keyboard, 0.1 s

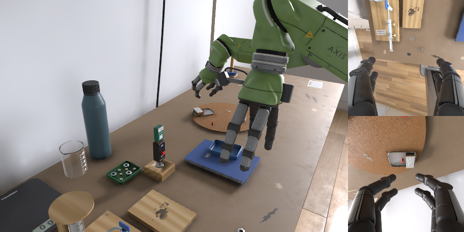R 130 416 1063, -18 85 50, -94 0 -34, 40, tips 18 -28 146, 18 28 147, -18 28 147, -18 -28 147. L 144 283 422, -14 97 -21, 55 26 79, 126, tips 18 74 147, 18 -74 147, -18 -74 147, -18 74 147. Camera 540, 0 45 89, 100 0 0

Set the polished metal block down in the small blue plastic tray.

R> f10 L> f9 s1
